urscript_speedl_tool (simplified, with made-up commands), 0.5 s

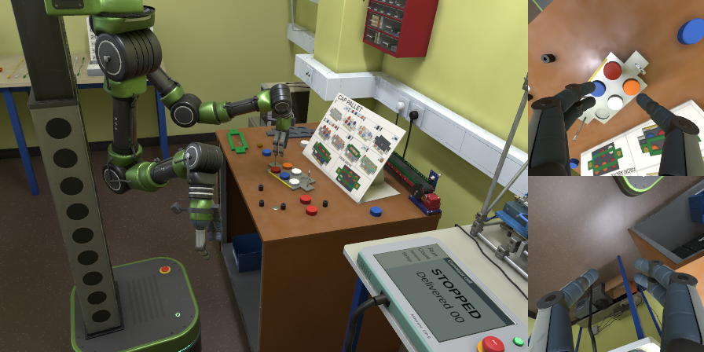R -113 710 850, 14 99 6, 20 -9 98, 50, tips 0 -34 146, 12 33 146, -12 33 146. L 98 720 1450, -2 100 -4, 33 5 94, 57, tips 0 37 145, 12 -37 146, -12 -36 146. Base. Camera 826, 2 50 86, 100 -4 0

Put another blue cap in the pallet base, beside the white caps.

right: speedl(in_tool([0.000, 0.000, 0.000, 0.00, 0.00, 0.00]), a=5)
right: rq_move(154)
right: set_thumb([0.000, 0.000, 0.000])
right: set_index([0.000, 0.000, 0.000])
right: set_middle([0.000, 0.000, 0.000])
left: speedl(in_tool([0.131, 0.162, 0.023, -0.01, 0.01, 0.07]), a=5)
left: rq_move(139)
left: set_thumb([0.000, 0.000, 0.000])
left: set_index([0.000, 0.000, 0.000])
left: set_middle([0.000, 0.000, 0.000])
set_base([0.000, 0.000, 0.000])
